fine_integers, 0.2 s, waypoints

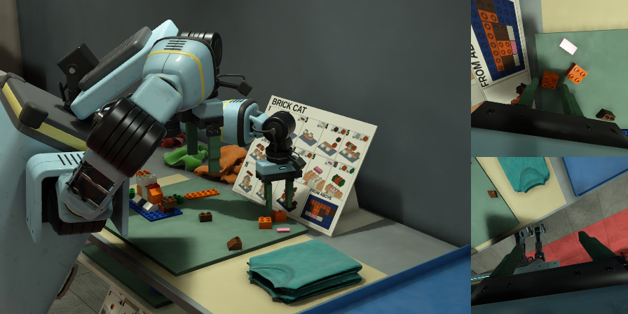R 317 -294 1139, 0 0 -100, 0 -100 0, 110. L 650 68 857, 0 0 -100, -100 3 0, 44. Base. Camera -165 -1648 1613, 36 88 -31, 92 -38 -1
31654,-29382,113918,-31415,-5,-16,11000,65004,6818,85698,-21879,22529,38,4395,0,0,0

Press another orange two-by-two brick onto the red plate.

31664,-29376,113915,-31416,-5,-20,11000,65035,6915,84497,-21931,22479,34,4395,8,8,0
